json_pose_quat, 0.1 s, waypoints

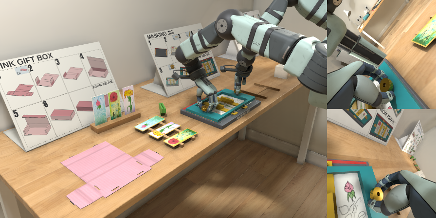R 475 -120 49, 0 0 -100, 51 -86 0, 26, tips 15 19 104, 20 59 106, 6 58 106, -8 36 47. L 476 118 48, 0 0 -100, 100 2 0, 26, tips 13 -19 104, 20 -58 106, 5 -58 105, -8 -37 47. Base. Camera -112 981 531, 62 -66 -43, -73 -68 0
{"right": {"position": [0.475, -0.120, 0.049], "rotation": [0.001, 0.964, 0.267, -0.001], "gripper": 0.026, "thumb": [0.015, 0.019, 0.104], "index": [0.020, 0.059, 0.106], "middle": [0.006, 0.058, 0.106], "ring": [-0.008, 0.036, 0.047]}, "left": {"position": [0.476, 0.118, 0.048], "rotation": [0.002, 0.700, 0.714, 0.001], "gripper": 0.026, "thumb": [0.013, -0.019, 0.104], "index": [0.020, -0.058, 0.106], "middle": [0.005, -0.058, 0.105], "ring": [-0.008, -0.037, 0.047]}, "base": [0.000, 0.000, 0.000]}

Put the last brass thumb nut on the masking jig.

{"right": {"position": [0.475, -0.118, 0.050], "rotation": [-0.003, 0.812, 0.584, 0.000], "gripper": 0.039, "thumb": [0.014, 0.013, 0.104], "index": [0.020, 0.065, 0.106], "middle": [0.006, 0.065, 0.105], "ring": [-0.008, 0.035, 0.051]}, "left": {"rotation": [-0.001, 0.411, 0.912, 0.000], "gripper": 0.037, "thumb": [0.013, -0.014, 0.104], "index": [0.020, -0.065, 0.105], "middle": [0.005, -0.063, 0.105], "ring": [-0.008, -0.036, 0.051]}}
